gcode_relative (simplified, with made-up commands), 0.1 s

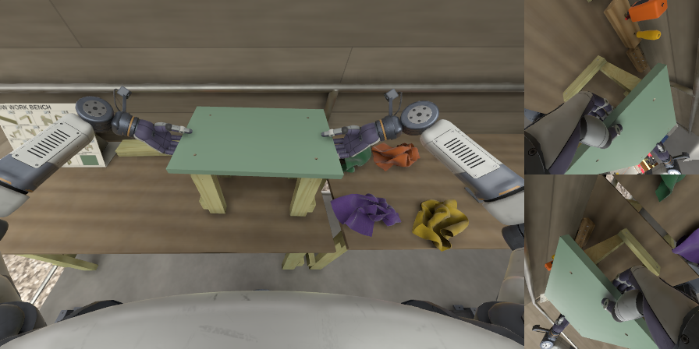R 550 -193 329, 2 100 0, 26 -1 -97, 10, tips 21 40 123, 21 67 126, 4 63 127, -12 68 122, -27 70 110. L 565 229 328, -1 -100 0, -26 0 96, 10, tips 22 -38 122, 24 -66 125, 4 -61 126, -13 -68 121, -27 -70 109. Base. Head 0 52. Camera 127 0 687, 61 0 -79, 0 -100 0

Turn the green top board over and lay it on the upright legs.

T1 G91 G1 X0.0 Y0.0 Z0.0 A0.0 B0.0 C0.0 S0.0
T2 G91 G1 X0.0 Y0.0 Z0.0 A0.0 B0.0 C0.0 S0.0
